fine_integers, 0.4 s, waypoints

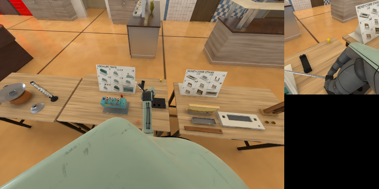R 423 469 169, -8 58 -81, 99 -5 -14, 2, tips 18 40 148, 22 69 150, 9 54 76, -14 51 67. Base. Head 53 55. Camera 74 58 902, 34 46 -82, 80 -60 0
42289,46915,16871,-19061,-17405,-4740,231,1847,4001,14809,2163,6863,14974,853,5421,7574,-1356,5139,6726,0,0,0,9264,9601

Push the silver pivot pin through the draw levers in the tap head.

36250,41112,17627,-14328,-20990,-3733,0,2247,5901,14209,2464,5048,14289,848,5369,7592,-1352,5100,6748,5,-1,-4,9237,9601
